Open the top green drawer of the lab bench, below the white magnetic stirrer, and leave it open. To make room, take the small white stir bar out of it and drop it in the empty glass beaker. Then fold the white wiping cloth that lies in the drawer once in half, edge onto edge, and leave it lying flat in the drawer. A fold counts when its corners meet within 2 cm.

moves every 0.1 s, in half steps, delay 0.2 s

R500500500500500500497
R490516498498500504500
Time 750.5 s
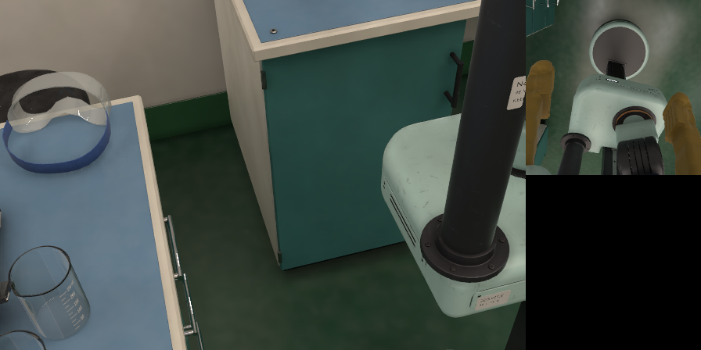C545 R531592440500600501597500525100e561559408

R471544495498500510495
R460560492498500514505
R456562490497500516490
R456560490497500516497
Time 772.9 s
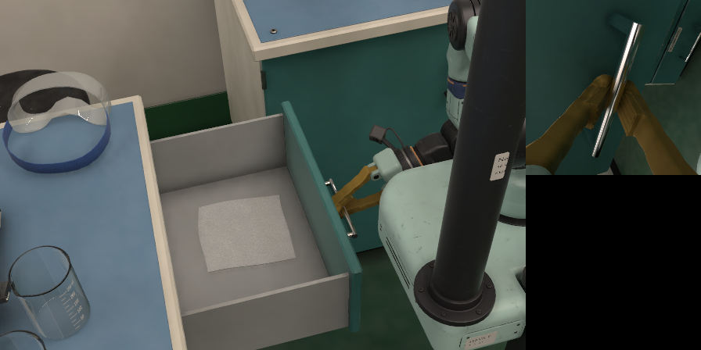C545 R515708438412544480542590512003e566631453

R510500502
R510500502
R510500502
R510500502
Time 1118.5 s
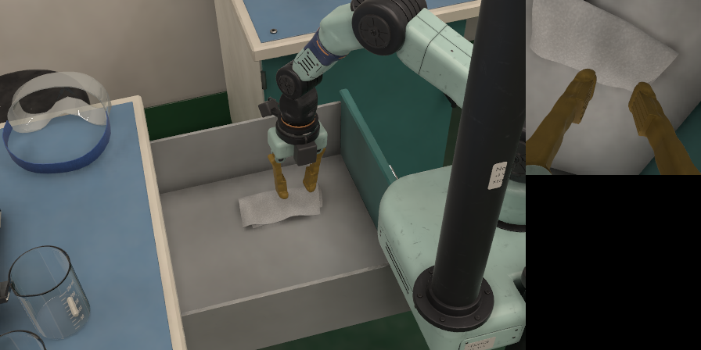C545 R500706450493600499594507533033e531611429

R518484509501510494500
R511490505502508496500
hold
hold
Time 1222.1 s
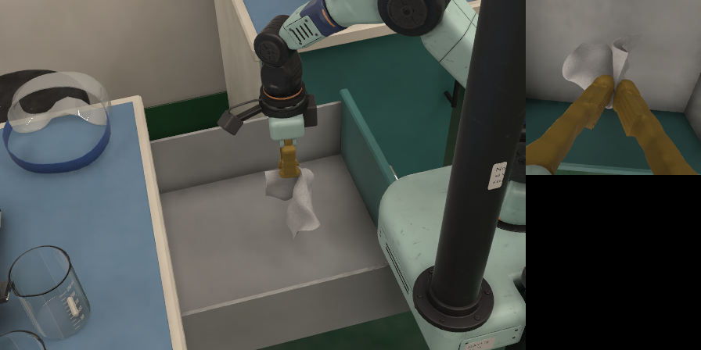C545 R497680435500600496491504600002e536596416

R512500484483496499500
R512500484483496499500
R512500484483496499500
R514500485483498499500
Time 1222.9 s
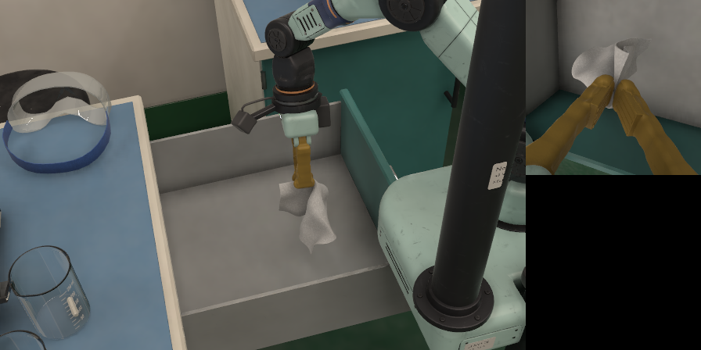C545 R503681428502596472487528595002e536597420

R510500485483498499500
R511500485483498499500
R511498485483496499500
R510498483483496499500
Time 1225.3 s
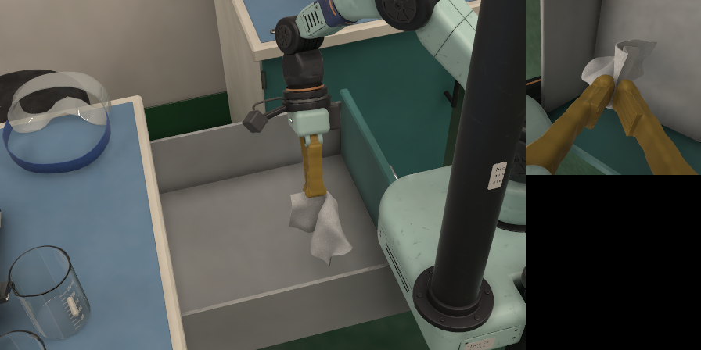C545 R506680422502588452484548586002e537599424

R489492519507504514500
R489492519507504514500
R490492517508506515500
R490494517508506515500
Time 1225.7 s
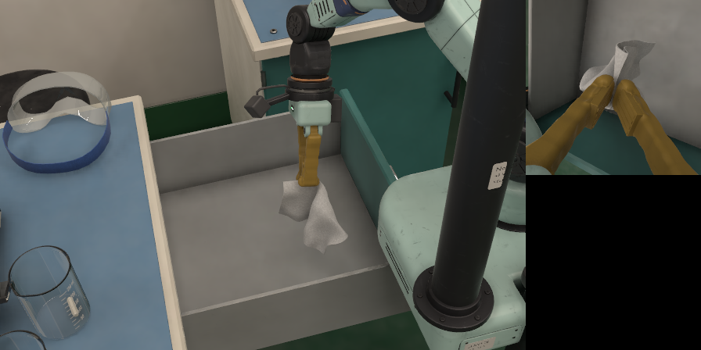C545 R503678426491589456482542589002e540597424

R489492519506506516500
R489492519506506516500
R489492519507506514500
R488492516507506514500
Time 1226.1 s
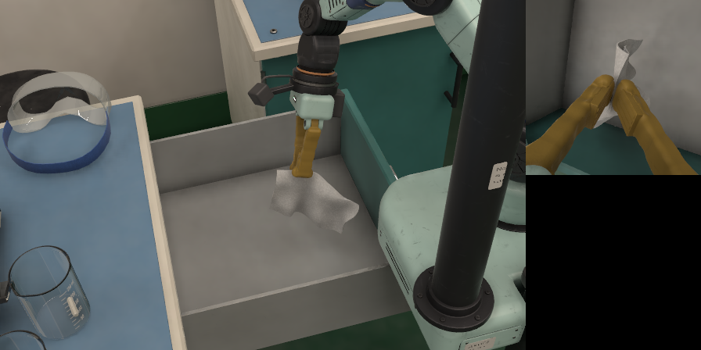C545 R501677430480590461482536592002e543595424

R489492519507506514500
R489492519506504516500
R491494518506504516500
R491496518506504516500
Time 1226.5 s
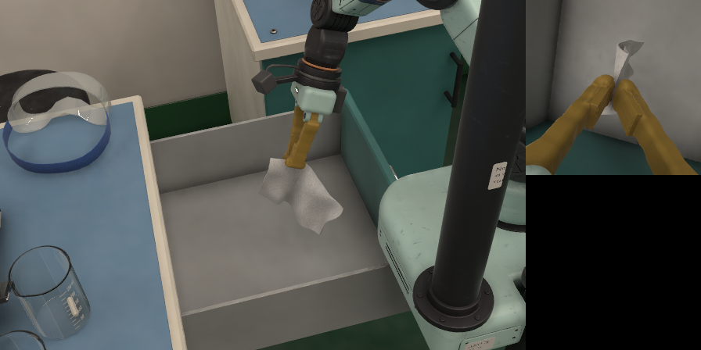C545 R499675434468589466482530594002e545593423

R492496516506504516500
R492496516505504518500
R491496518505504518500
R491496518505504518500
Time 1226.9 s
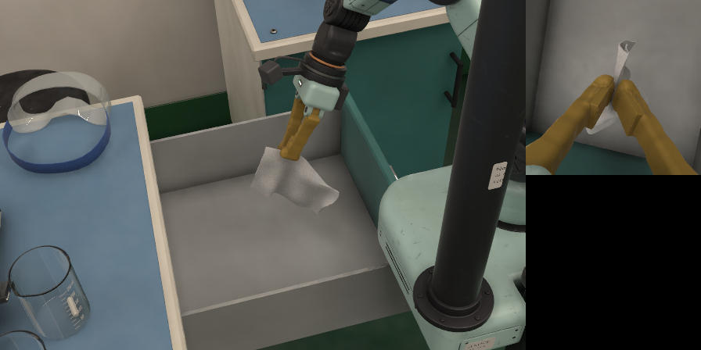C545 R497674438458585470482524595002e547592424

R491496518506504516500
R490496517506502516500
R491498518505502518500
R494498517505502518500
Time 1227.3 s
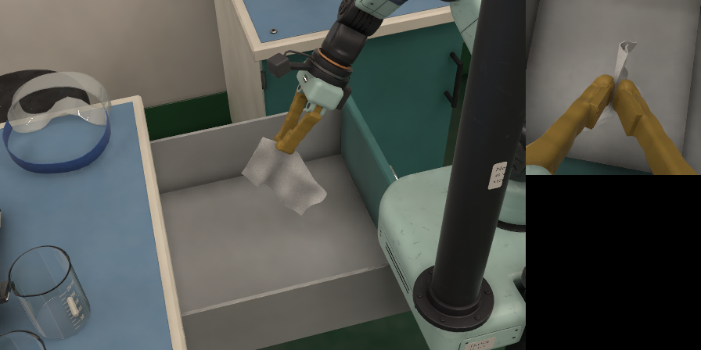C545 R495673441446580474482519597002e549592425

R495496520505504518500
R494496517505504518500
R494496517505502518500
R492496516505502518500
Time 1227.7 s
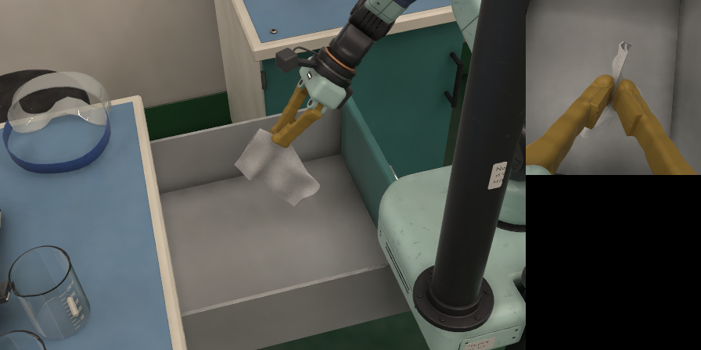C545 R493673445436574478481513597002e550593427

R492496516505504518500
R492498516505504518500
R494498517505504518500
R492496516505502518500
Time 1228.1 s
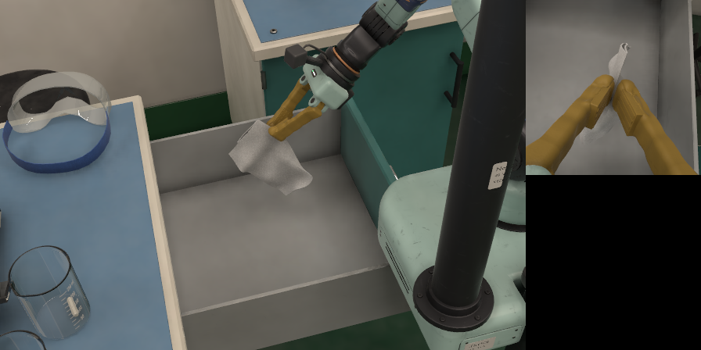C545 R491672449427565481482507598002e551595430

R491496518505502518500
R491496518505504518500
R492494516504504515500
R496496509502502510500
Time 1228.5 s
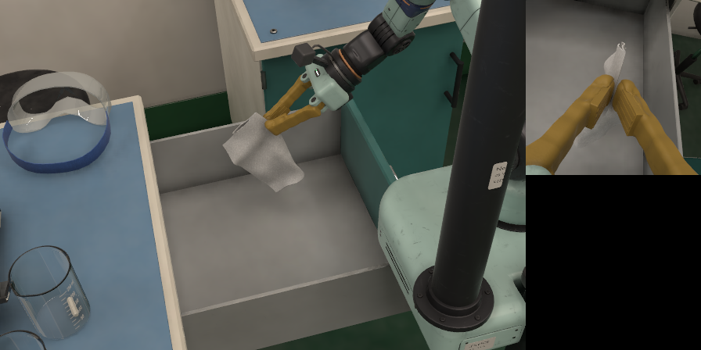C545 R490672452418556485483502598002e551597433

hold
hold
hold
hold
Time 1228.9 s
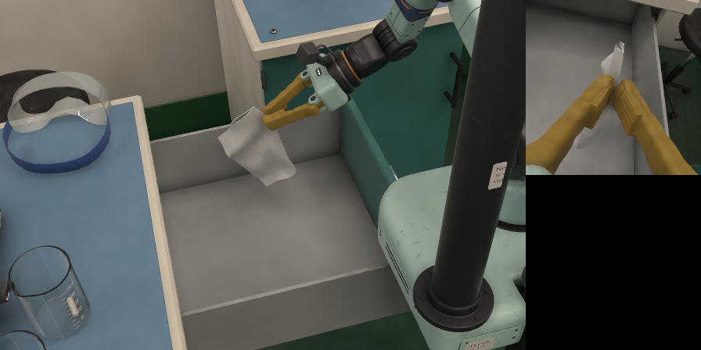C545 R489671454414550487484499599002e551599435

hold
hold
hold
hold
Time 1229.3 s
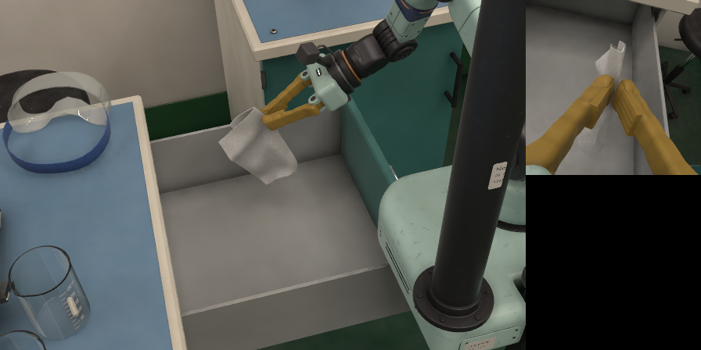C545 R489671454414550487484499599002e551599435

hold
hold
hold
hold
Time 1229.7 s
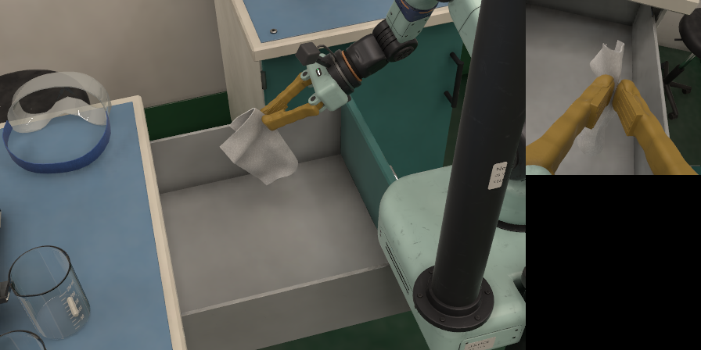C545 R489671454414550487484499599002e551599435

hold
hold
hold
hold
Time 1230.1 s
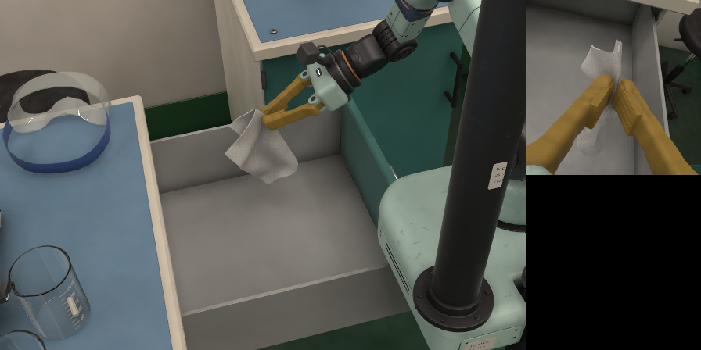C545 R489671454414550487484499599002e551599435

hold
hold
hold
hold
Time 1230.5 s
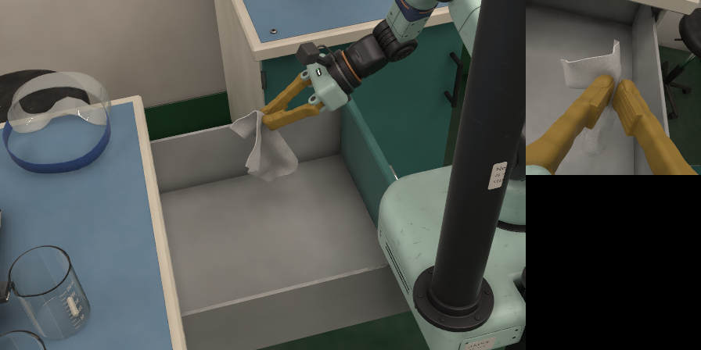C545 R489671454414550487484499599002e551599435

hold
hold
hold
R503502504504500495500
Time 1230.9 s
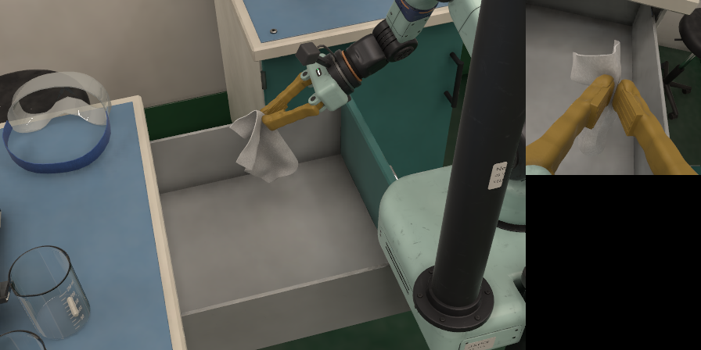C545 R489671454414550487484499599002e551599435

R505504504507502490500
R504504506507504486500
R504502506507504486500
R505504504507502486500
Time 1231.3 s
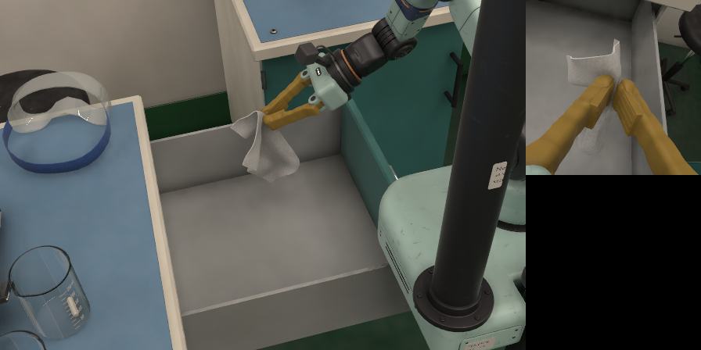C545 R489671455416553489485497599002e551598434

R505504503507502486500
R505504504507504486500
R505504504509504486500
R505502504509504486500
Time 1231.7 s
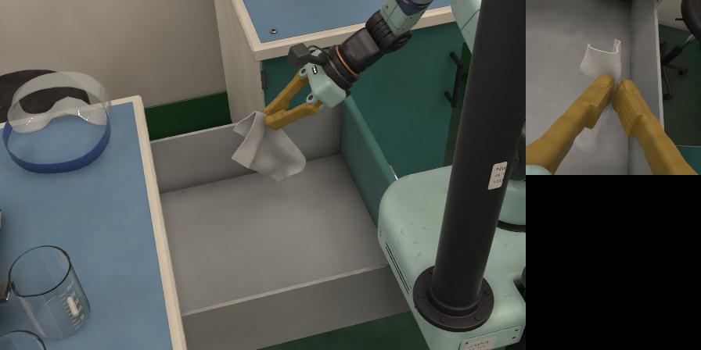C545 R490672456422562493486494599002e551595431

R505502504507502486500
R503502504507502486500
R503502504507504486500
R504502502507504486500
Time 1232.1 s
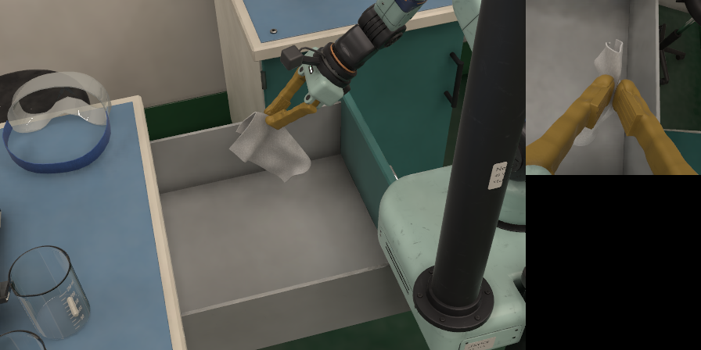C545 R491673457428570499488489599002e551593428

R505502503507504486500
R503504504507504486500
R503504504507504486500
R503506504506504487500
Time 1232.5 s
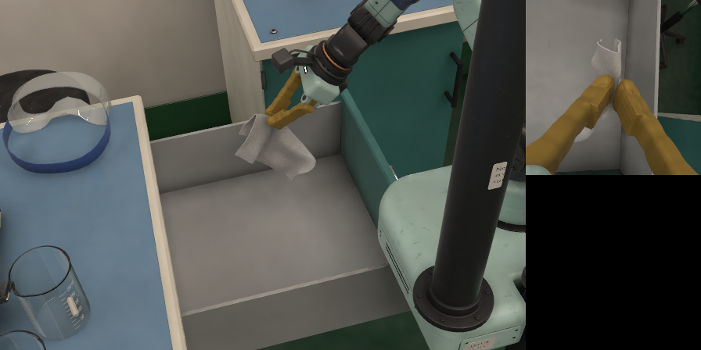C545 R492673457436577504489486598002e550591425

R503506504506506487500
R505506504507506486500
R505504504507506486500
R503504504504506486500
